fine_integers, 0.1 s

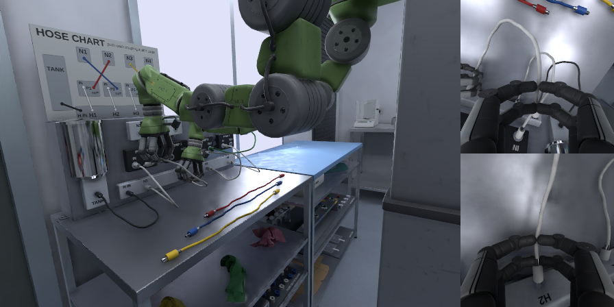R 625 -16 882, 0 33 -94, 3 94 33, 0, tips 18 -8 131, 18 7 131, -18 9 130, -18 -9 131. L 541 164 1013, 0 0 -100, -34 94 0, 1, tips 19 9 131, 18 -8 131, -18 -6 129, -18 6 128. Base. Camera -104 571 1163, 63 -75 -18, -77 -64 -5
62486,-1645,88232,-421,-30880,-5246,0,1836,-824,13124,1842,745,13062,-1842,893,13044,-1842,-923,13054,54108,16407,101274,-5425,30919,-50,87,1851,901,13061,1842,-786,13083,-1842,-610,12856,-1842,599,12848,0,0,0

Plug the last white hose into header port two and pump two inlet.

63562,-1910,88848,-390,-30993,-5246,0,1831,467,12190,1842,-1141,11761,-1842,-868,11876,-1842,909,11877,54259,16382,101208,-5426,30939,-39,49,1848,254,12683,1842,172,12473,-1842,-72,12516,-1842,68,12510,27,-1,0
